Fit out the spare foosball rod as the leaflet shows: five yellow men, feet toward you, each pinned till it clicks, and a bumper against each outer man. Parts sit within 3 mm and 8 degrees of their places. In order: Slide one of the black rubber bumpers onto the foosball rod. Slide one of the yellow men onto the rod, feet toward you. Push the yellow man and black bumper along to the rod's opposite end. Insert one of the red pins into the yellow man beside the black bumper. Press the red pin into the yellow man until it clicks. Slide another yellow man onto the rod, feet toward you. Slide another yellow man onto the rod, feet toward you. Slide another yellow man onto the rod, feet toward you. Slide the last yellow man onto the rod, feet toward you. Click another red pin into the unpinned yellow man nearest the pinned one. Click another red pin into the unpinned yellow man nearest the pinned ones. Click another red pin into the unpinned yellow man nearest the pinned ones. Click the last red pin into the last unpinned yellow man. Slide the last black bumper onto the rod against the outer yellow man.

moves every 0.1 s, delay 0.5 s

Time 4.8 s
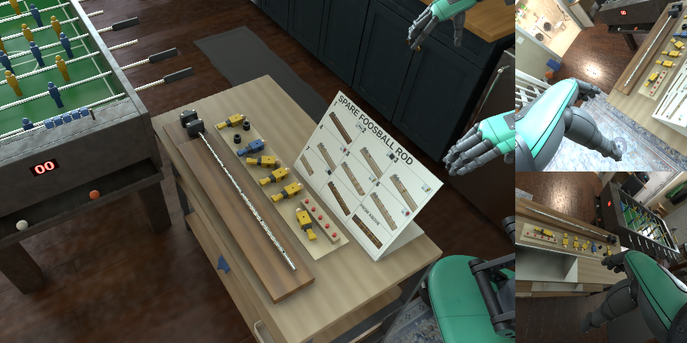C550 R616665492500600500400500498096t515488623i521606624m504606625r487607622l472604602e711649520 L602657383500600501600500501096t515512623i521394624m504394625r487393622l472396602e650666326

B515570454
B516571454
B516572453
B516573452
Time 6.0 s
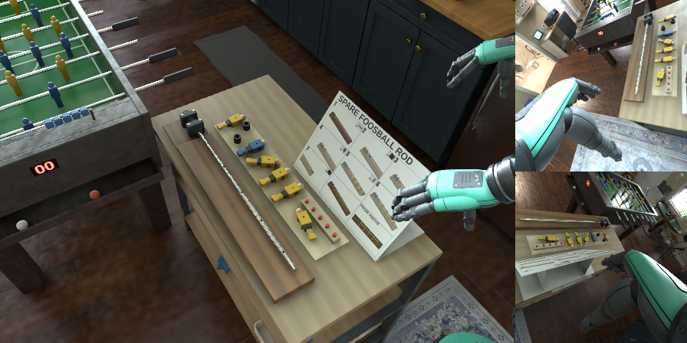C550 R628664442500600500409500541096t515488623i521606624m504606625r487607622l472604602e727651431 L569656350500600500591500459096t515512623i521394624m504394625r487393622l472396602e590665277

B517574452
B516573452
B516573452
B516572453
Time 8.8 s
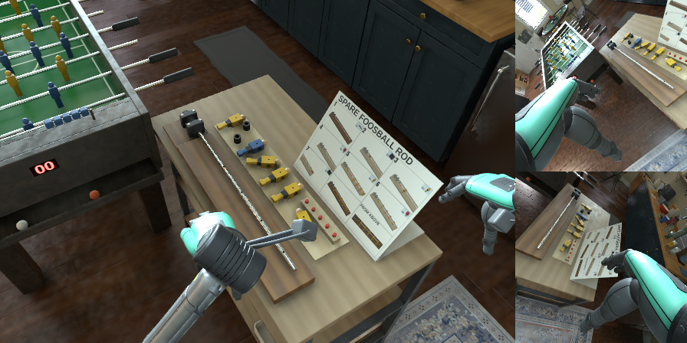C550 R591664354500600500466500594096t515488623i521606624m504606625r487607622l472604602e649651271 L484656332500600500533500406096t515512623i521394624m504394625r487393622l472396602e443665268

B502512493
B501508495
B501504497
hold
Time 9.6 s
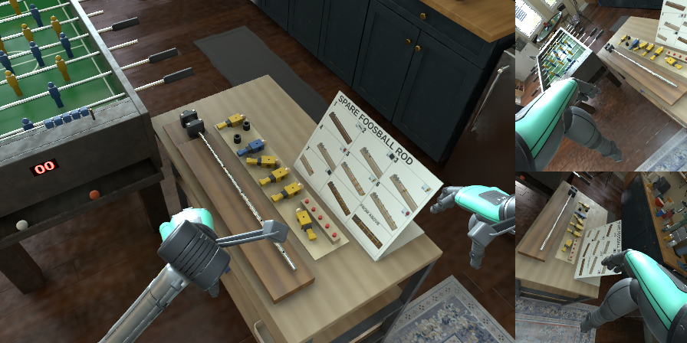C550 R586664349500600500472500596096t515488623i521606624m504606625r487607622l472604602e639651263 L477656334500600500528500404096t515512623i521394624m504394625r487393622l472396602e433665271

L500501500 B501501499
B503503498
B505506496
R498505501 B507509494
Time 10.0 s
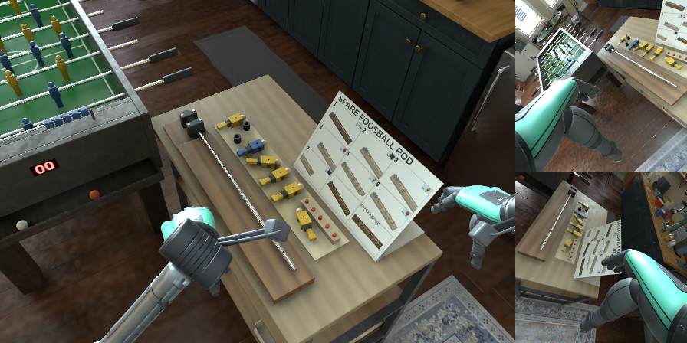C550 R586664349500600500472500596096t515488623i521606624m504606625r487607622l472604602e639651263 L478656334500600500528500404096t515512623i521394624m504394625r487393622l472396602e433665272

B510512492
B513515490
B516518488
B518521486
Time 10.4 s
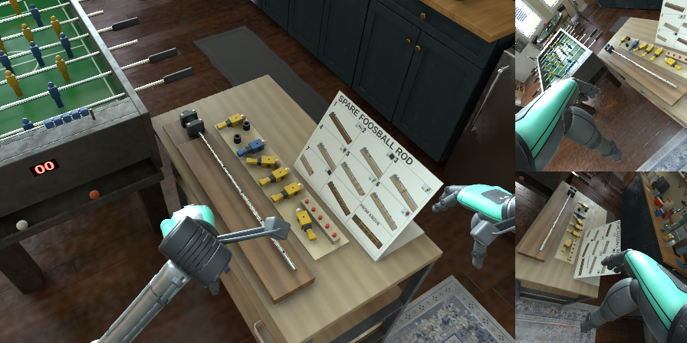C550 R586664349500600500472500596096t515488623i521606624m504606625r487607622l472604602e638651263 L477655335500600500527500404096t515512623i521394624m504394625r487393622l472396602e432664273

B520523484
B522525482
B525528481
B527531479
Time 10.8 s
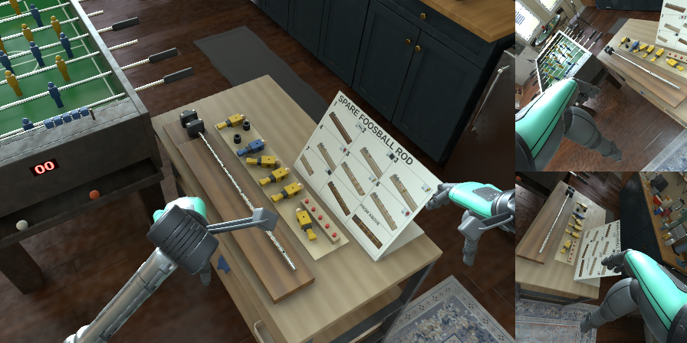C550 R582664351500600500475500597096t515488623i521606624m504606625r487607622l472604602e631651263 L473655340500600501524500403096t515512623i521394624m504394625r487393622l472396602e427664279

B529533477
B531535476
B533537475
B534539473
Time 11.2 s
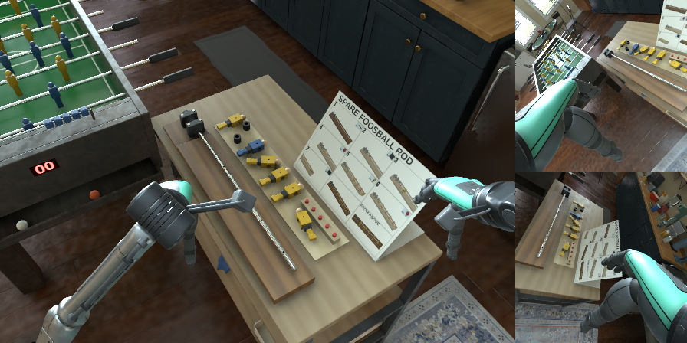C550 R576664354500600500480500598096t515488623i521606624m504606625r487607622l472604602e621651264 L467655349500600500519500402096t515512623i521394624m504394625r487393622l472396602e417664291

B536541472
B538542471
B539544470
B540545469
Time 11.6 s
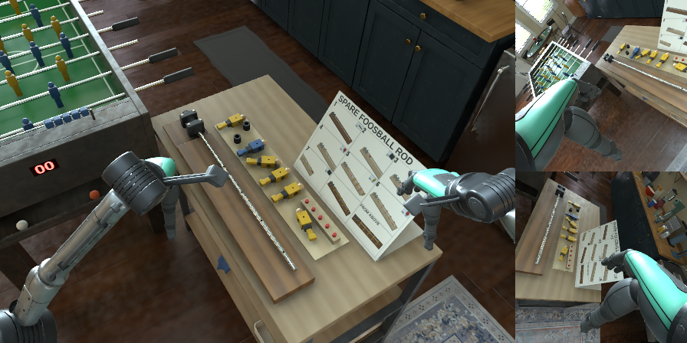C550 R568664359500600500487500599096t515488623i521606624m504606625r487607622l472604602e606651266 L458655362500600500512500401096t515512623i521394624m504394625r487393622l472396602e405664308

B542546468
B543548467
B544549466
B544549466
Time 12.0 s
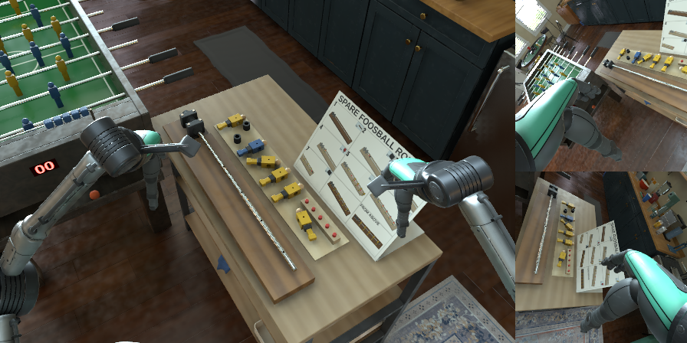C550 R557664367500600500497500600096t515488623i521606624m504606625r487607622l472604602e588651270 L449655381500600500502500400096t515512623i521394624m504394625r487393622l472396602e391664329

B545551466
B545550465
B546549464
B545549464
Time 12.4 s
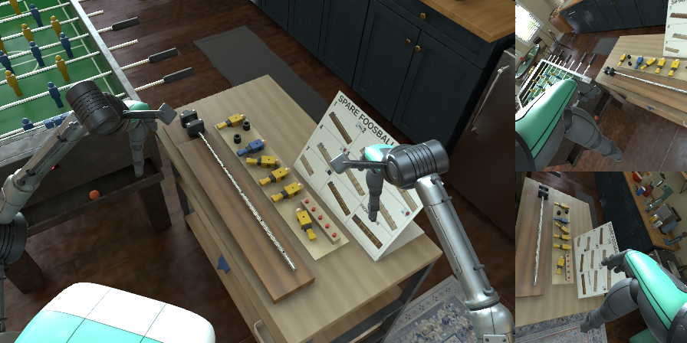C550 R548664376500600500506500600096t515488623i521606624m504606625r487607622l472604602e569651277 L441656399500600501493501400096t515512623i521394624m504394625r487393622l472396602e379664355

B545550465
B546551466
B546551466
B545550465
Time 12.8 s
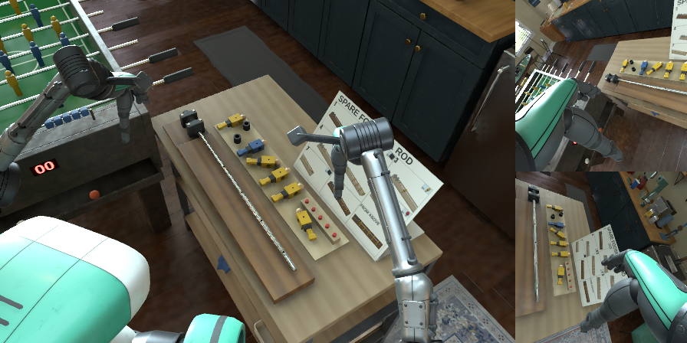C550 R539665386500600500516500599096t515488623i521606624m504606625r487607622l472604602e551655284 L435656420500600500483500402096t515512623i521394624m504394625r487393622l472396602e371663383

B544548466
B543546465
B541547468
B539547469
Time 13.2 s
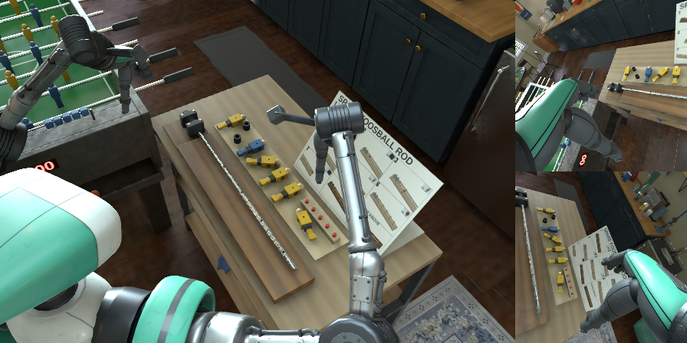C550 R529664399500600500527500596096t515488623i521606624m504606625r487607622l472604602e532655295 L430657443501600500473500404096t515512623i521394624m504394625r487393622l472396602e363663412

B539547468
B539544470
B539541472
B537539473
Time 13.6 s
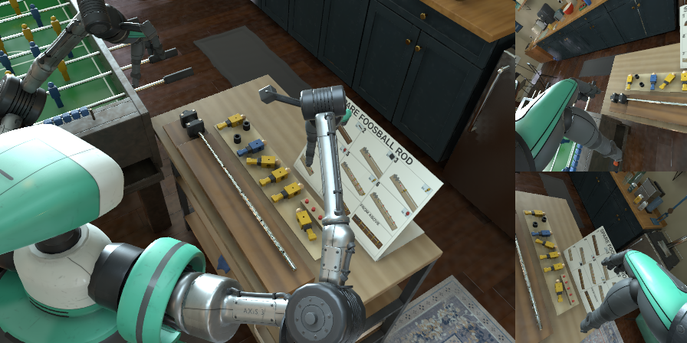C550 R525665408499600500536500593096t515488623i521606624m504606625r487607622l472604602e515652308 L430656462500600501463501407096t515512623i521394624m504394625r487393622l472396602e356664441

B533537474
B530535476
B529533478
B528531479
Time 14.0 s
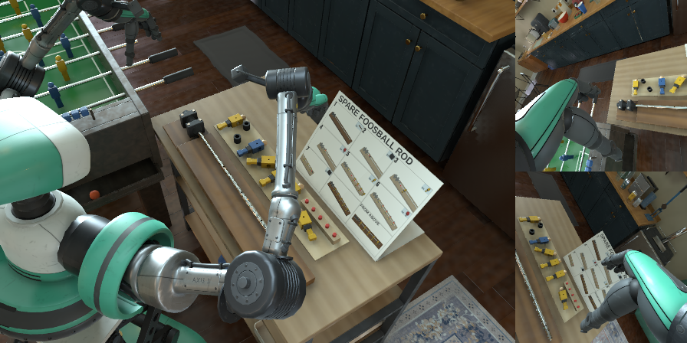C550 R520666422499600499545501589096t515488623i521606624m504606625r487607622l472604602e499651321 L431658485500600499455499411096t515512623i521394624m504394625r487393622l472396602e355665468

B526529480
B524527482
B521524483
B518521485
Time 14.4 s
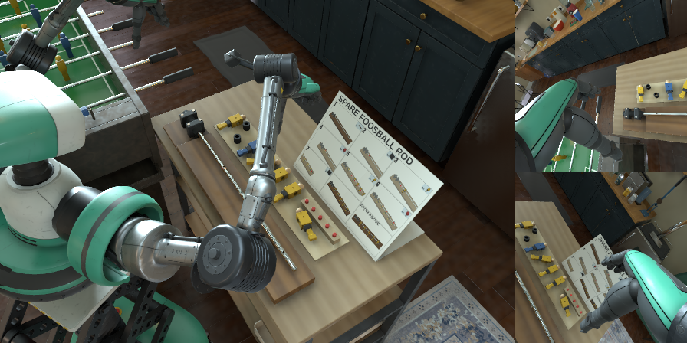C550 R515664429500600500551500586096t515488623i521606624m504606625r487607622l472604602e489651332 L431656498501600500448501415096t515512623i521394624m504394625r487393622l472396602e356664489

B516519487
L501500499 B514516490
B511513491
B508510493
